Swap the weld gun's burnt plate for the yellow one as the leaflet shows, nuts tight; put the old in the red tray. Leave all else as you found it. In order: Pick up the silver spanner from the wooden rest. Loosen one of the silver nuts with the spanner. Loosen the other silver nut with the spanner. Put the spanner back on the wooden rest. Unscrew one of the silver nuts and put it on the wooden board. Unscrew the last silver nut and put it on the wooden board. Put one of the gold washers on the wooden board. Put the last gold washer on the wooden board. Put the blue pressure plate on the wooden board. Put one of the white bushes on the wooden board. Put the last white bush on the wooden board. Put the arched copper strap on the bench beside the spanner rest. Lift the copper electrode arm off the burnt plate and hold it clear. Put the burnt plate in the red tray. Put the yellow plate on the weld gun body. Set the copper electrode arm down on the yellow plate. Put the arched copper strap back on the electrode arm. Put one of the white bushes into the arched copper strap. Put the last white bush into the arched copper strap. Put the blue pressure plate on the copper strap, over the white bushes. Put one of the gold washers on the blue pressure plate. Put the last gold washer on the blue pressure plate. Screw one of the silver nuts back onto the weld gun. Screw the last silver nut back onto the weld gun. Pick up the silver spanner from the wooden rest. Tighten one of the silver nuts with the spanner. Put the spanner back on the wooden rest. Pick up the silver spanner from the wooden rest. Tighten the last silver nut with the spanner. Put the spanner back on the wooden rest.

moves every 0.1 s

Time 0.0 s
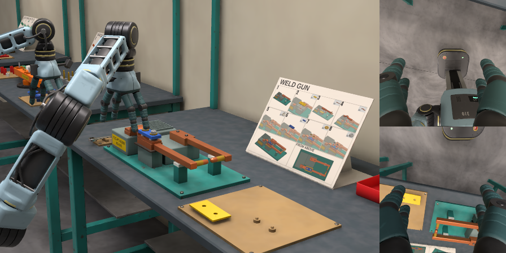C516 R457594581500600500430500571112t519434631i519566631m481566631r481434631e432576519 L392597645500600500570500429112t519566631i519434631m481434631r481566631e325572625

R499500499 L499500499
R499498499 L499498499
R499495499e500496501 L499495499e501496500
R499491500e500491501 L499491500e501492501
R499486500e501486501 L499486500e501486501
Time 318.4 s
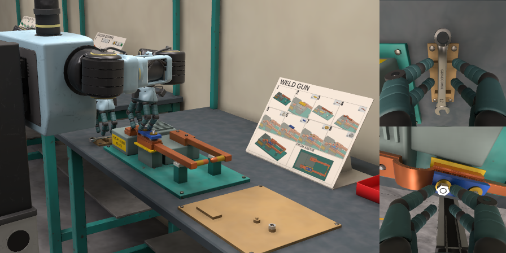C516 R461623675489599486580500440020t519482631i519518631m481518631r481482631e485563607 L421646737500600500447500585027t519522631i519478631m481478631r481522631e358558707

R510500495500422500500
R511500497500422499500
R510499499500422499500
R509499502500422499500
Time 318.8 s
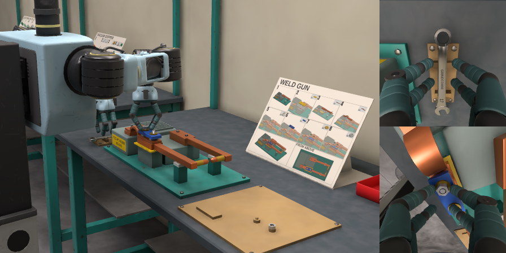C516 R465624674504599484597500525020t519482631i519518631m481518631r481481631e482561609 L421646737500600500447500585027t519522631i519478631m481478631r481522631e358558707

R508499504500422500500
R506499505500422500500t500501500i500496499m500498500r500502500
R506499507500422500500t500504499i500491497m500493498r500507498
R503499504500449500500t500501500i500497499m500499500r500502500
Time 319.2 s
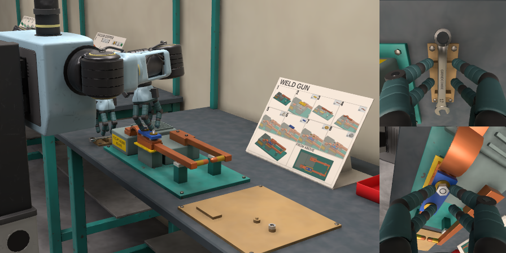C516 R468623676515599493542500591018t519483631i519517631m481517630r481483631e484559608 L421646737500600500447500585027t519522631i519478631m481478631r481522631e358558707

R500499498500497500500t500503499i500493498m500496499r500505498
R497499493500541500500t500506498i500490496m500493497r500508497
R495500491500566500500t500507497i500488495m500490496r500510496
R493500491500575500500t500508497i500487495m500491497r500509497
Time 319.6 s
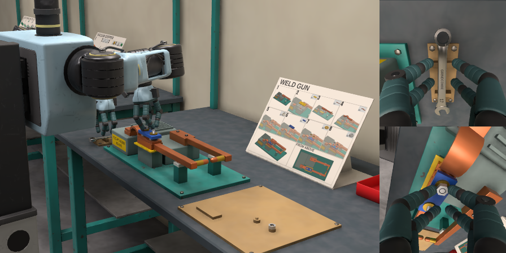C516 R467624675514599490558500582014t519485630i519515630m481510628r481491628e483560608 L421646737500600500447500585027t519522631i519478631m481478631r481522631e358558707

R491499492500577500500t500507498
R490499494500578500500r500503499
R489499496500578500500
R489499498500578500500m500498499
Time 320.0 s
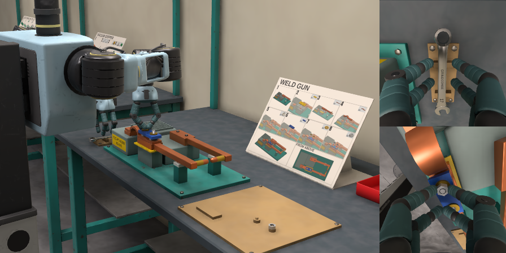C516 R464624674501599483600500507013t519485630i519515630m481507627r481493627e482561609 L421646737500600500447500585027t519522631i519478631m481478631r481522631e358558707

R490499500500578500500
R491499503500578501500
R492499505500578501500
R493499506500578501500
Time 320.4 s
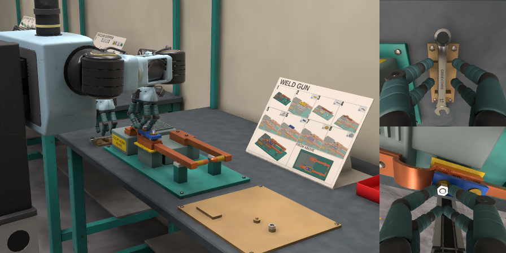C516 R461624675487599489568500427013t519485630i519515630m481507627r481493627e486563606 L421646737500600500447500585027t519522631i519478631m481478631r481522631e358558707

R495499507500578501500
R497499508500578501500
R500499509500578501500
R502499508500577501500
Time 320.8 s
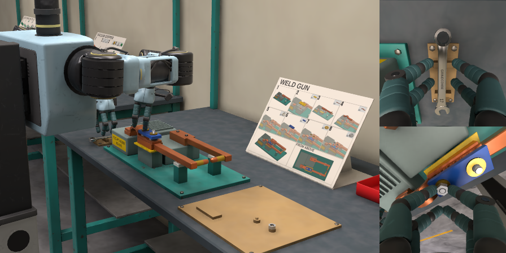C516 R460624679483598503485501401013t519485630i519515630m481507627r481493627e491563603 L421646737500600500447500585027t519522631i519478631m481478631r481522631e358558707

R504499507500577501500
R506499506500578501500
R508498505500578501500
R509499503500578501500
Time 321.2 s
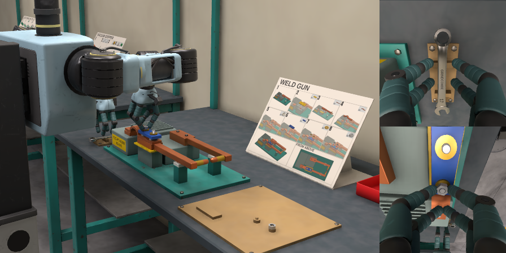C516 R462624682491598515414500449013t519485630i519514630m481507627r481493627e493560601 L421646737500600500447500585027t519522631i519478631m481478631r481522631e358558707

R510499501500578501500
R510499498500578501500
R510499496500578500500
R508498495500565500500
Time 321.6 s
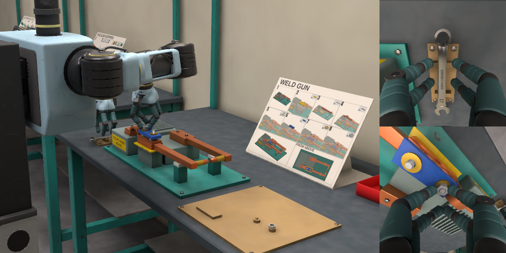C516 R465624682506598517406499535013t519485630i519514630m481507627r481493627e492558602 L421646737500600500447500585027t519522631i519478631m481478631r481522631e358558707

R505498496500541500500
R502499497500519500500
hold
Rt500504499i500492498m500501501r500499501
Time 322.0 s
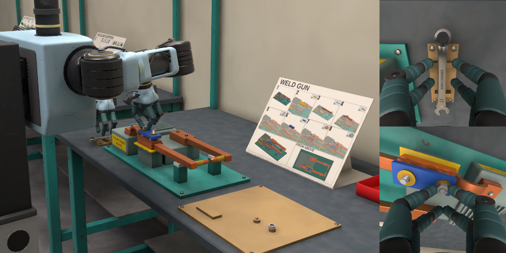C516 R467624681511598514424500565013t519485630i519514630m481507627r481493627e490557604 L421646737500600500447500585027t519522631i519478631m481478631r481522631e358558707

Rt500502499i500495499m500505502r500495502
R499498499500496500500i500496499m500503501r500497501
R497499500500475500500t500501500i500498500m500500499r500500499
R494499501500452500500t500499500i500501500
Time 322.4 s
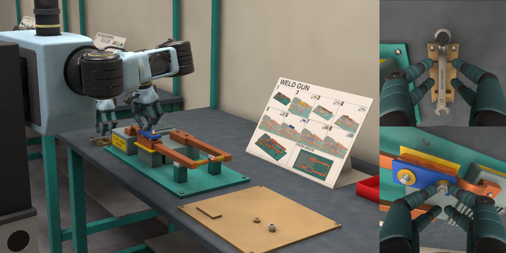C516 R466623681510598514420500560015t519484630i519515631m481510628r481491628e490557604 L421646737500600500447500585027t519522631i519478631m481478631r481522631e358558707

R491499501500433500500t500498500i500502499m500500499r500500499
R490499499500425500500i500502499
R490499498501423500500
R490499496501422500500
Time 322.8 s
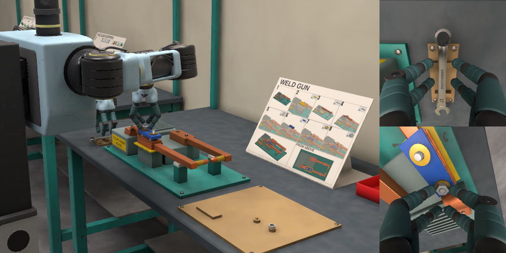C516 R463623682497599517401500485019t519482631i519517630m481509627r481491627e493559602 L421646737500600500447500585027t519522631i519478631m481478631r481522631e358558707

R491500494501422500500
R492500492501422500500m500503501r500496501
R494500490501422500500i500501500m500506502r500494502
R495499489501422500500i500501501m500507503r500493503
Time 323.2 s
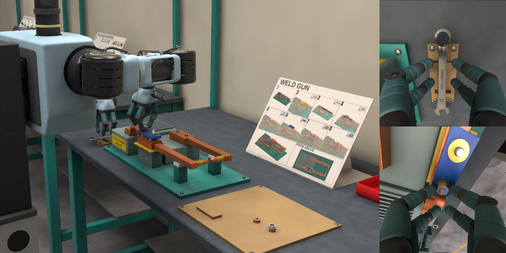C516 R460624680485598509450500414019t519482630i519517630m481512628r481488628e492562602 L421646737500600500447500585027t519522631i519478631m481478631r481522631e358558707

R497499488501422500500t500499500
R499499488500422500500r500496502
R502500488500422500500m500502501r500497501
R504499489500422500500m500502501
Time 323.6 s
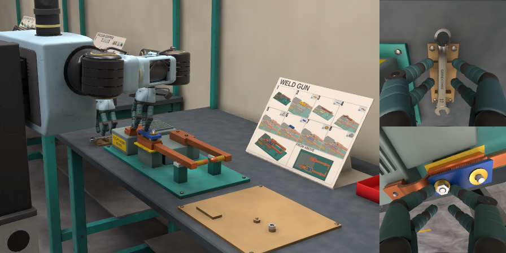C516 R460623676483598494536500407021t519481631i519518631m481517630r481483631e488563605 L421646737500600500447500585027t519522631i519478631m481478631r481522631e358558707

R507499490501422500500
R508499492501422500500t500500501
R510499494501422499500m500501500r500499500
R509500496501422499500
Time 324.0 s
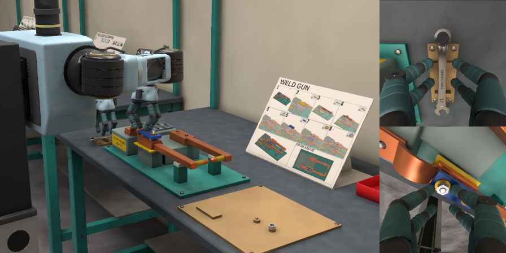C516 R462623674494599484595501469021t519481631i519518631m481518631r481482631e483562608 L421646737500600500447500585027t519522631i519478631m481478631r481522631e358558707

R510499499500422499500
R509499501500422499500
R509499503500422500500
R508499504500422500500t500504500i500496500m500496500r500504500
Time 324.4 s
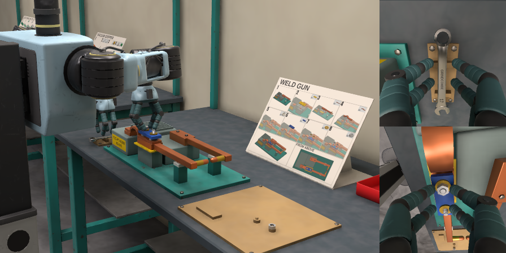C516 R466623674509599486583500555021t519481631i519518631m481519631r481481631e482560609 L421646737500600500447500585027t519522631i519478631m481478631r481522631e358558707

R507499506500422500500t500504499i500494499m500495499r500505499
R504499506500430499500i500497500m500496500r500504500
R501499502500470500500t500503499i500495498m500497499r500503499
R499500496500516500500t500506498i500491497m500493498r500506498
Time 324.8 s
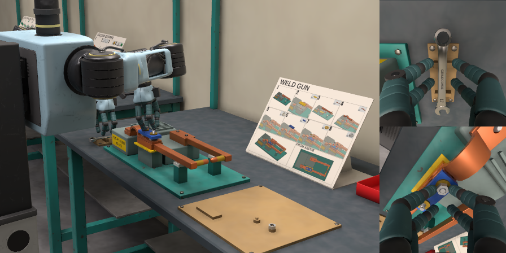C516 R468623677517599496523500597016t519484631i519516631m481514631r481485631e485559607 L421646737500600500447500585027t519522631i519478631m481478631r481522631e358558707

R497500492500551500500t500508497i500487495m500490496r500510496
R495499491500567500500i500487495m500491496
R493499491500571500500t500509497i500487495m500493497r500507497
R491499493500572500500t500508498m500497499r500503499
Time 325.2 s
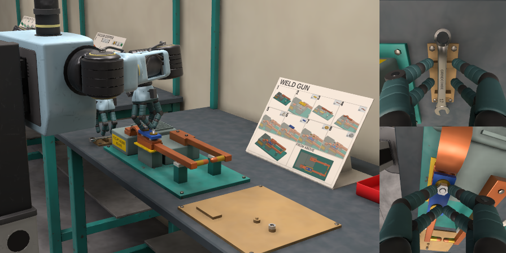C516 R466624675511599487577500564013t519485630i519515631m481507628r481493628e483560608 L421646737500600500447500585027t519522631i519478631m481478631r481522631e358558707

R491499494500572500500i500489496m500498500r500502500
R490499496500572500500t500506498m500499500r500501500
R490499498500572500500t500502499i500496499m500505502r500494502
R490499500500572501500t500501500i500497499m500506502
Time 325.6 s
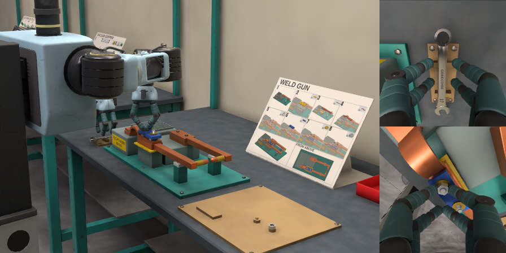C516 R463624674498599483599500487014t519485631i519515631m481507628r481492628e483562608 L421646737500600500447500585027t519522631i519478631m481478631r481522631e358558707

R491499502500572501500m500506502r500494502
R492499504500572501500r500497501
R493499505499573501500t500503499i500494498m500500499r500500501
R495499506499573500500m500499500r500501500
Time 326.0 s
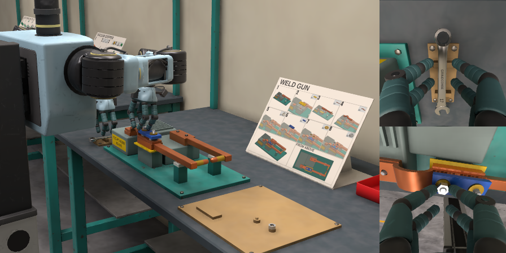C516 R460623676485598491557501418015t519485631i519516631m481513630r481487630e486563606 L421646737500600500447500585027t519522631i519478631m481478631r481522631e358558707

R497499507499572500500
R498499507500572500500
R500499507500572501500
R502499507500572501500t500502499i500496499m500502500r500498500
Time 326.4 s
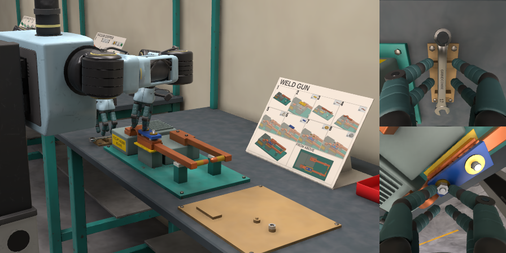C516 R460623679483599504478500402015t519485631i519516631m481511630r481488630e491562603 L421646737500600500447500585027t519522631i519478631m481478631r481522631e358558707

R504499507500572501500i500497499
R506499506500572500500i500497499
R507499504500573500500t500505499i500493498m500497499r500503499e502496498
R508499502500569501500t500508497i500488495m500492497r500508497
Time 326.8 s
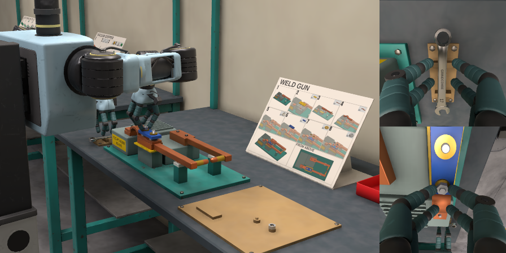C516 R462624682491598515414500450015t519484631i519515631m481513630r481486630e493560602 L421646737500600500447500585027t519522631i519478631m481478631r481522631e358558707

R506498501500550501500t500510496i500486494m500490496r500510496
Rt500509496i500488495m500493497r500507497
R501498499500510500500t500507498i500490497m500498500r500502500
Rt500505498i500492497m500502501r500498501
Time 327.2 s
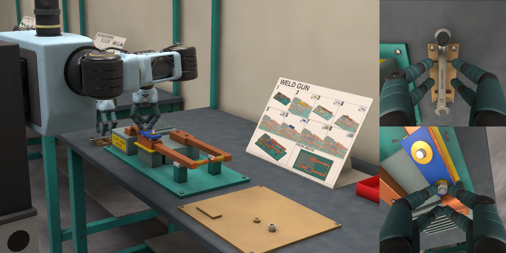C516 R463623682498598517400499491013t519485631i519515631m481506628r481493628e493560602 L421646737500600500447500585027t519522631i519478631m481478631r481522631e358558707

Rt500504499i500494498m500503502r500497502
Rm500503501r500497501
Rt500502499i500497499m500501500r500499500
Rt500501500i500499500m500498499r500502499
Rt500498500i500502500m500500499r500500499
Rt500496500i500504500m500503500r500497500
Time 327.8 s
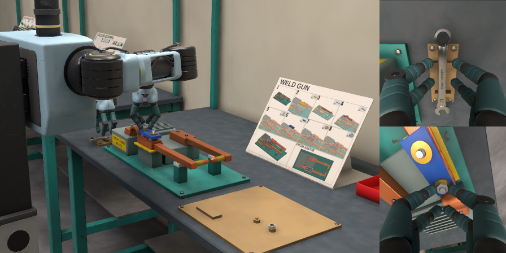C516 R463623682498598517400500491016t519484631i519516631m481508628r481491628e493560602 L421646737500600500447500585027t519522631i519478631m481478631r481522631e358558707

Rt500495499i500505499m500505500r500495500
R500500498t500497500i500504500m500506501r500495501
Rm500507502r500494502
Rm500507502r500494502
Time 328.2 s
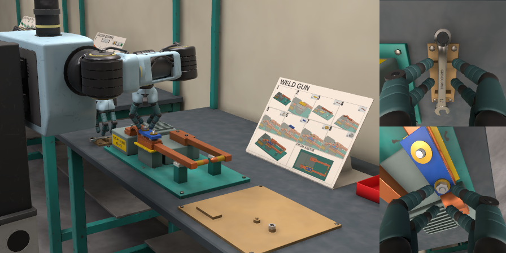C516 R463623682498598517400500491025t519479631i519520631m481514629r481486629e493560602 L421646737500600500447500585027t519522631i519478631m481478631r481522631e358558707

R500494498m500506502r500494502
R500485498
R505476489500499500500
R515472474500496500500r500498500
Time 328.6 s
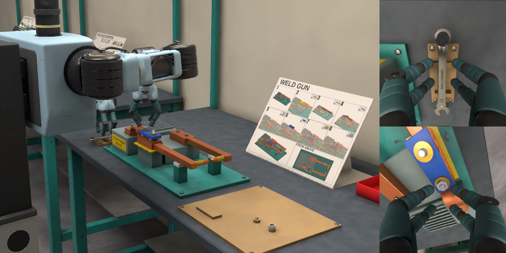C516 R464620682498598517400500491025t519479631i519521631m481519631r481481631e493558601 L421646737500600500447500585027t519522631i519478631m481478631r481522631e358558707

R527475457500491500500m500501500
R536484442500483500500
R541492434500477500500
R543497431500473500500
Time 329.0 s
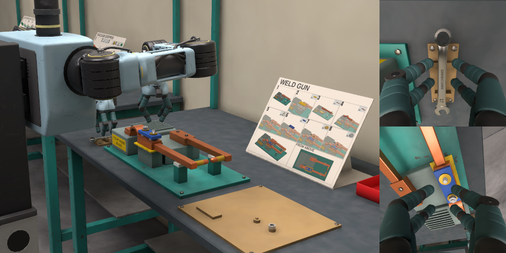C516 R474613666496598518403500476025t519479631i519521631m481520631r481479631e507554586 L421646737500600500447500585027t519522631i519478631m481478631r481522631e358558707

R543500431499472500500
R543501430499472500500
R543501430498471500500
R543500430499471500500
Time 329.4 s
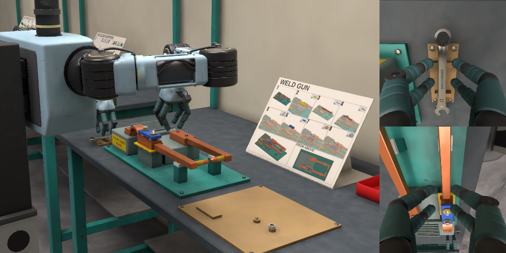C516 R488613643490598516415501447025t519479631i519521631m481520631r481479631e517556561 L421646737500600499447500585027t519522631i519478631m481478631r481522631e358558707

R544500430499471500500e505501429
R543500430499472500500e499501431
R543501430499472500500e493500435
R543501430499471500500
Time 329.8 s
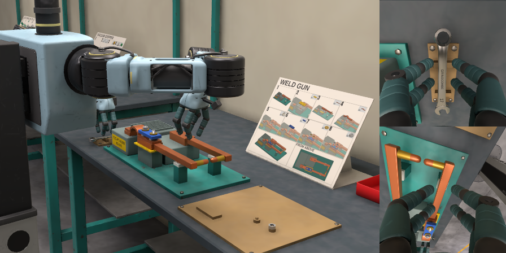C516 R502613621486598512437501423025t519479631i519521631m481520631r481479631e517556538 L421646737500600500447500585027t519522631i519478631m481478631r481522631e358558707

R544501430499471499500
R543500430499471499500
R543500431499471499500
R543500431499471500500
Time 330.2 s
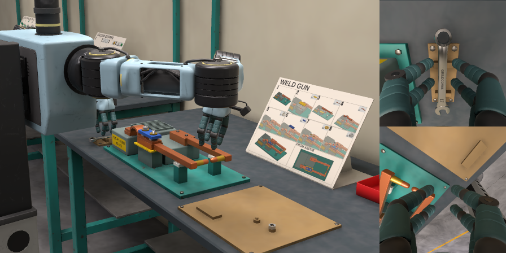C516 R516613598484598508465501406025t519479631i519521631m481520631r481479631e511557519 L421646737500600500447500585027t519522631i519478631m481478631r481522631e358558707

R543501431499472500500
R543501430499472500500
R543501430499472499500
R543500430499471499500
